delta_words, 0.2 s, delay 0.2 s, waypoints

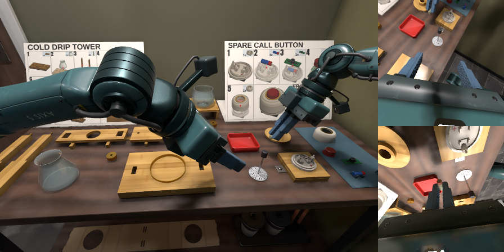R 239 285 388, -42 91 -3, 5 -1 -100, 9. L 65 217 249, 65 71 28, 39 0 -92, 78. Base. Camera 365, 0 56 83, 100 0 0

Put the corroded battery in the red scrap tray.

R left 40 down 10 away 30 tipaway 0 close 5 L right 1 up 1 tipaway 0 B500500500
